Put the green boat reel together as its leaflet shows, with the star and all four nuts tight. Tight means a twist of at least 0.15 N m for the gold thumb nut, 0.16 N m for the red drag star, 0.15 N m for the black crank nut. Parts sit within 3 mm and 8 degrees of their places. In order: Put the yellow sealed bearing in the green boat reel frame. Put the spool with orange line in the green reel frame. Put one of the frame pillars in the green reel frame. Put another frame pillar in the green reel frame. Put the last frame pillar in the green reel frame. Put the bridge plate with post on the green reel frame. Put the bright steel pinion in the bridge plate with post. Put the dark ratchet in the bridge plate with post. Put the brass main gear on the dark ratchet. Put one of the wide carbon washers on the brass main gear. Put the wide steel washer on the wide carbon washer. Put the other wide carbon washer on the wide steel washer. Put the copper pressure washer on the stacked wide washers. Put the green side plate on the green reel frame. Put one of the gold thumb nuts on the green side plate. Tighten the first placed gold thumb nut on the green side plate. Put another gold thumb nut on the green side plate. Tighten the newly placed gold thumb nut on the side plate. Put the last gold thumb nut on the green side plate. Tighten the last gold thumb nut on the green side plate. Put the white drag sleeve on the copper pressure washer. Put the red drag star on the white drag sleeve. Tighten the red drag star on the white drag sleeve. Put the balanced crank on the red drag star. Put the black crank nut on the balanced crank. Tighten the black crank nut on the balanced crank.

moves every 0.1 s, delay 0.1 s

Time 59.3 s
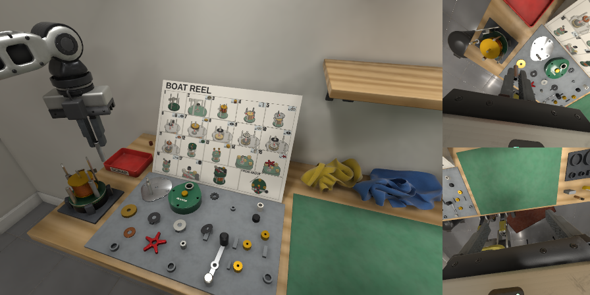C536 R598534287500600500597500477110e622511227 L424573354501600499599500513011e390525291 E513536

L461496521501505501500
L474508514500503500500
L489518507500502500500
L497515503
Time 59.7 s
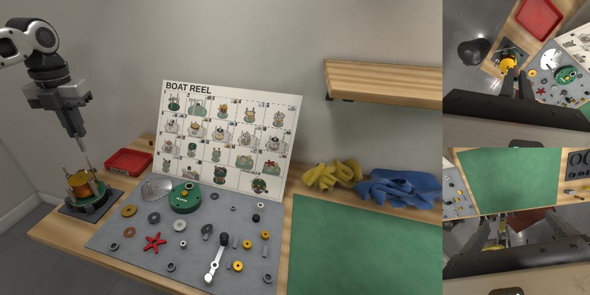C536 R598534287500600500597500477110e622511227 L410574362501600499600499507011e391525292 E513536

hold
hold
hold
L500501500
L499503500
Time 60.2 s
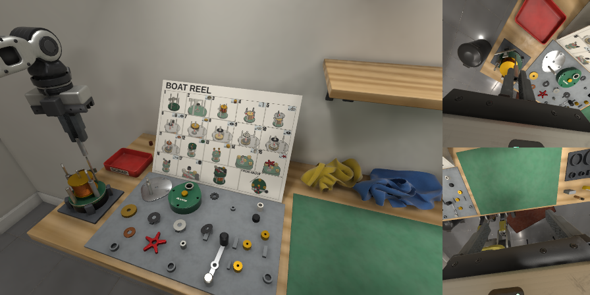C536 R598534287500600500597500477110e622511227 L410576362500600500600500506011e391526293 E513536

L499505499
L499505500
L500505500
L501505500
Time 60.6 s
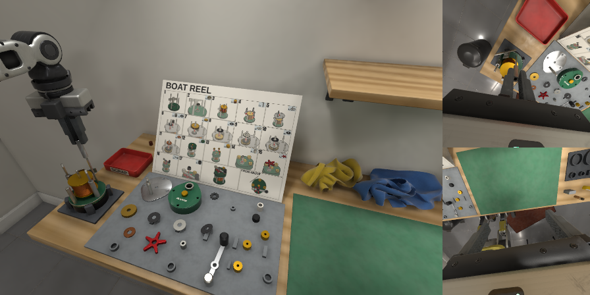C536 R598534287500600500597500477110e622511227 L410578362500600500600500506011e391527292 E513536

L500505500
hold
hold
hold
L500512500
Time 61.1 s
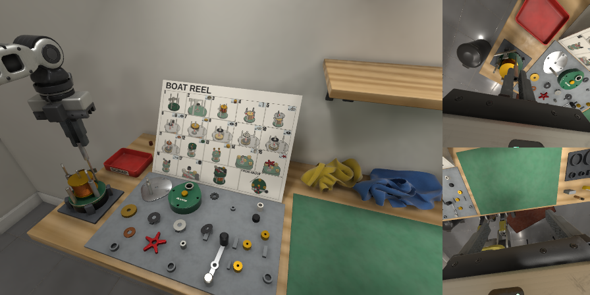C536 R598534287500600500597500477110e622511227 L410580362500600500600500506011e391527292 E513536

L500524500
L500531500
L500532500e500507500
L500531500e501507502
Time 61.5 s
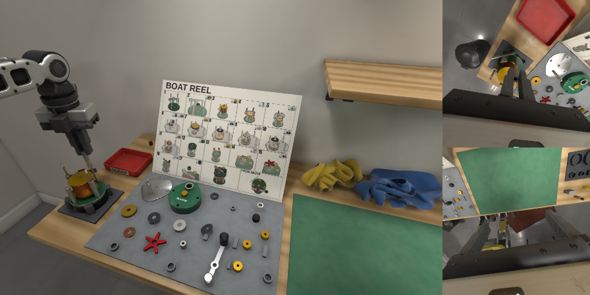C536 R598534287500600500597500477110e622511227 L410589362500600500600500506011e391530293 E513536

L500528500e501507501
L500520500
L500512500
L500505500
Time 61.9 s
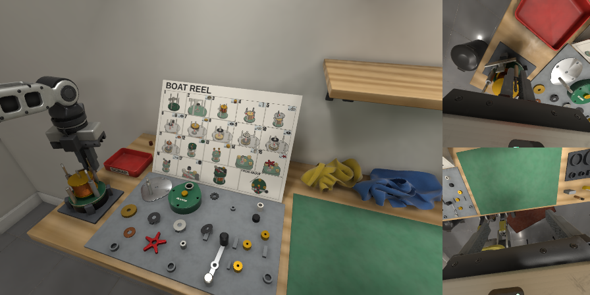C536 R598534287500600500597500477110e622511227 L410600362500600500600500506011e391533293 E513536

hold
hold
L500501500500500500515
L500501500500500500508
hold
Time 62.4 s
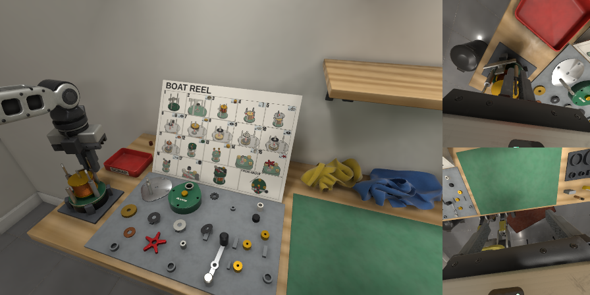C536 R598534287500600500597500477110e622511228 L410601362500600500600500506011e391533294 E513536

L499501500
L500493500
L500479501
L501466501500499500500
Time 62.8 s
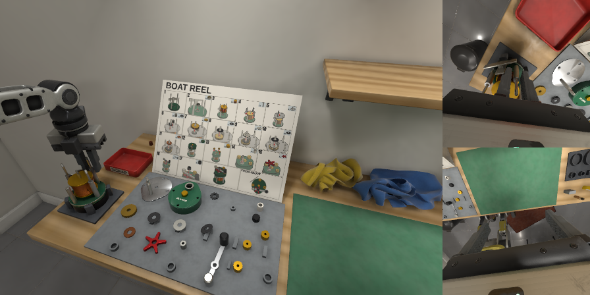C536 R598534287500600500597500477110e622511227 L410601362500600500600500507019e391533293 E513536

L503458499500498500500
L510463498500491500507
L522477497500480501500
L531493497500473500500e506492505
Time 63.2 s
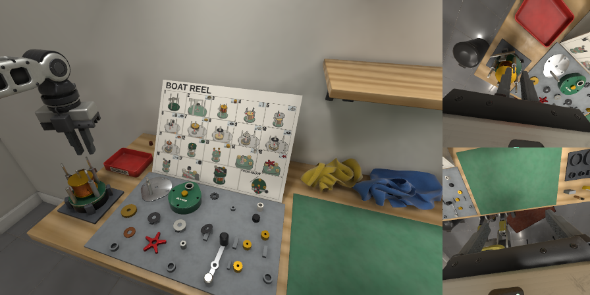C536 R598534287500600500597500477110e622511228 L412585362501600500599499513020e391529293 E513536

L533505496500470500500
L533512495499470500500
L534513495499470500500
L534513495500469500500
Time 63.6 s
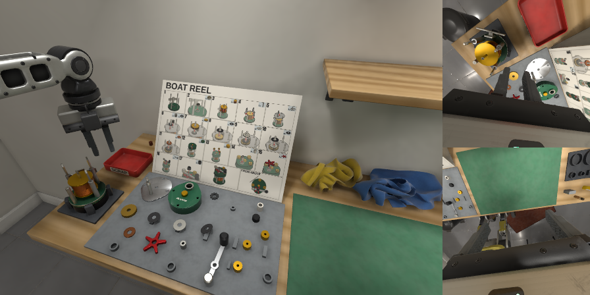C536 R598534287500600500597500477110e622511228 L426585360500600500585500553026e394527295 E513536

L534512496501469500500
L532514496500470499500
L531519496500472499500e513503511
L525522497500478500500e512502509
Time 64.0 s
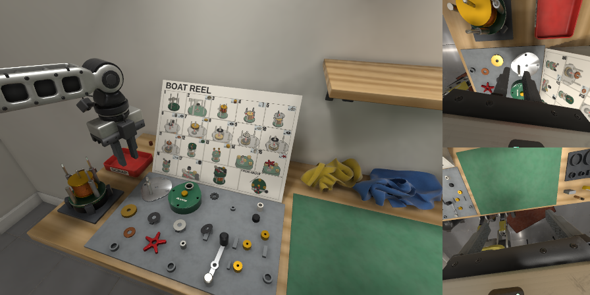C536 R598534287500600500597500477110e622511228 L440591358500600500552500586026e399528300 E513536

L514524499500487500500
L505519500
L500509500
hold
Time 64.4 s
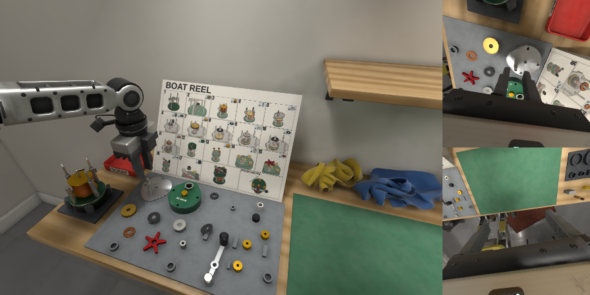C536 R598533287500600500597500477110e622511227 L448600357500600500532501595026e403530303 E513536

hold
L500500500
L501505500500499500500
L501513499
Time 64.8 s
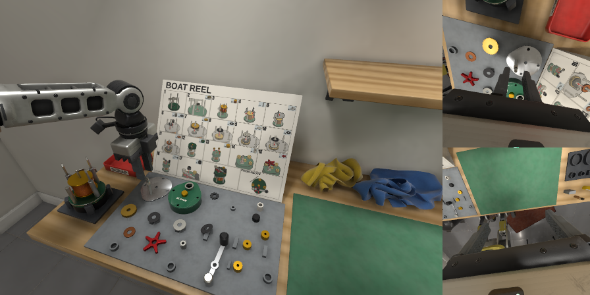C536 R598533287500600500597500477110e622511227 L448601357500600500532500595026e403531303 E513536

L501519499
L501521499
L501519500
L500515500
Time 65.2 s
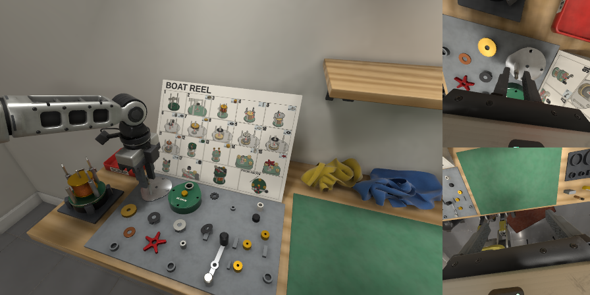C536 R598533287500600500597500477110e622511227 L448608357500600500531500595026e404534303 E513536

L500510500
hold
hold
L500499500500500500474
